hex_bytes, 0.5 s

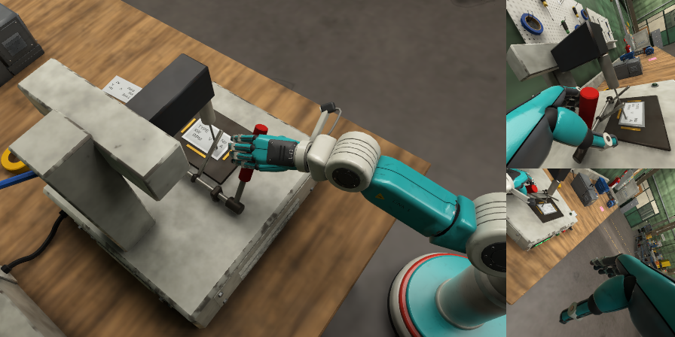R 264 336 419, 0 100 0, -79 0 62, 63, tips 10 -8 81, 14 69 82, 3 70 83, -8 70 80, -19 69 68. L -38 508 335, -44 72 54, 88 45 13, 54, tips 10 1 82, 14 -63 83, 3 -63 83, -8 -63 80, -19 -64 70. Camera 715, -7 87 50, 100 8 0

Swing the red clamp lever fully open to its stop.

7FF7FF7FF8008008000008008008008008008008008008008008008008008008008027F97FD80080080078E8037617FE80088E80080089480180189E80080D8E781A
